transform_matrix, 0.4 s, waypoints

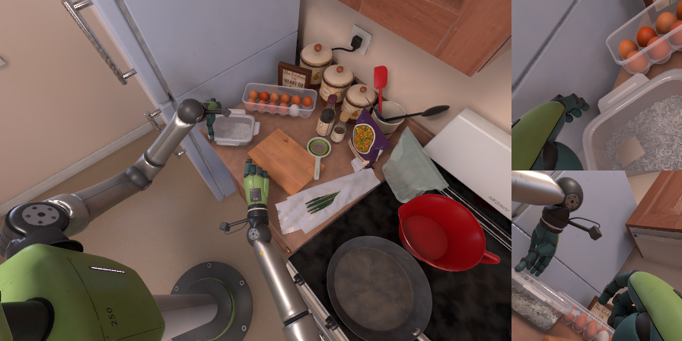R 557 106 94, 51 65 -56, 35 44 83, 41, tips 15 9 117, 15 86 118, 6 44 74, -10 40 66, -22 39 60. L 599 370 77, 0 0 -100, -72 -69 0, 96, tips 15 29 113, 21 -123 113, 4 -124 114, -13 -123 111, -29 -119 90. Camera 368 -218 830, 25 38 -89, 75 -66 -8
right matrix: -0.787 0.349 0.509 0.557 0.617 0.442 0.651 0.106 0.002 0.826 -0.563 0.094; gripper: 0.041; thumb: 0.015 0.009 0.117; index: 0.015 0.086 0.118; middle: 0.006 0.044 0.074; ring: -0.010 0.040 0.066; little: -0.022 0.039 0.060
left matrix: 0.693 -0.721 -0.002 0.599 -0.721 -0.693 -0.003 0.370 0.001 0.003 -1.000 0.077; gripper: 0.096; thumb: 0.015 0.029 0.113; index: 0.021 -0.123 0.113; middle: 0.004 -0.124 0.114; ring: -0.013 -0.123 0.111; little: -0.029 -0.119 0.090

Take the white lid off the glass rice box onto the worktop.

right middle: 0.006 0.043 0.073; little: -0.021 0.039 0.060
left matrix: 0.693 -0.721 0.000 0.598 -0.721 -0.693 -0.004 0.370 0.003 0.003 -1.000 0.061; thumb: 0.015 0.021 0.118; index: 0.021 -0.111 0.121; middle: 0.004 -0.111 0.123; ring: -0.013 -0.111 0.119; little: -0.028 -0.109 0.099
